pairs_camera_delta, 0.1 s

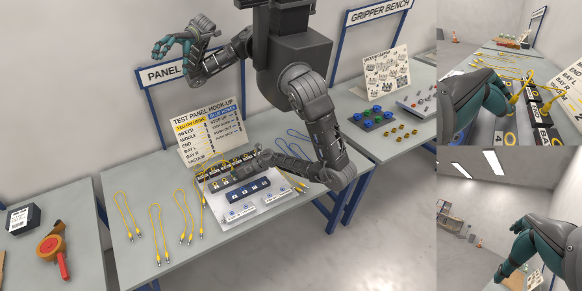R -151 -272 863, -24 97 -6, -59 -19 -78, 96, tips 15 -12 123, 21 106 124, 4 106 125, -13 107 122. L 81 136 1356, -41 21 89, 76 -46 46, 3, tips 14 -33 124, 16 -57 126, 7 -45 62, -10 -43 55. Base. Camera 1109, -9 -73 -68

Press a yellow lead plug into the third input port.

L: position x=+0 y=+0 z=+0 rotation rx=+0.3 ry=+0.4 rz=+0.6 grip=-3 thumb thumb_x=+2 thumb_y=-12 thumb_z=-3 index index_x=+2 index_y=+13 index_z=-5 middle middle_x=+0 middle_y=+0 middle_z=+1 ring ring_x=+0 ring_y=+0 ring_z=+0 | base forward=+0 left=+0 turn_left=+0.0
